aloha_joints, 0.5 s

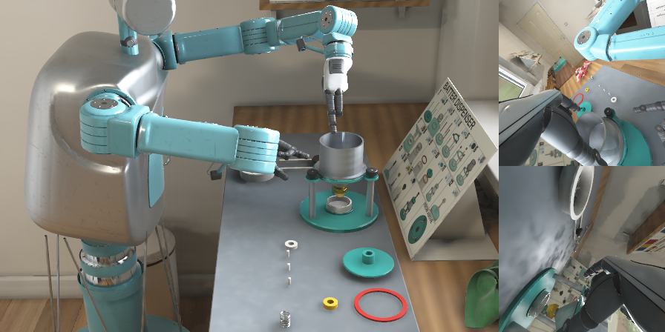R joints 98 11 -113 129 2 -103 35, 487 -14 111, 83 -41 -38, 45 89 2, 71, tips 15 -12 123, 15 105 123, 6 44 75. L joints 109 8 -73 60 108 -78 -37, 571 -44 244, 1 0 -100, 1 100 0, 68, tips 15 9 124, 15 -104 124, 6 -44 74. Torso joints 200. Base. Camera 448 -1522 865, -4 89 -45, 100 3 -3
[1.896, 0.134, -1.278, 1.045, 1.888, -1.363, -0.651, 0.70, 0.015, 0.009, 0.124, 0.015, -0.104, 0.124, 0.006, -0.044, 0.074, 1.703, 0.189, -1.973, 2.248, 0.029, -1.799, 0.611, 0.74, 0.015, -0.012, 0.123, 0.015, 0.105, 0.123, 0.006, 0.044, 0.075, 0.200, 0.000, 0.000, 0.000]

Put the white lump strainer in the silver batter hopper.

[1.857, 0.544, -1.247, 1.647, 1.943, -1.347, -0.472, 0.56, 0.015, -0.001, 0.125, 0.016, -0.091, 0.125, 0.006, -0.044, 0.074, 1.705, 0.189, -1.971, 2.251, 0.031, -1.803, 0.609, 0.74, 0.015, -0.012, 0.123, 0.015, 0.105, 0.124, 0.007, 0.043, 0.075, 0.200, 0.000, 0.000, 0.000]
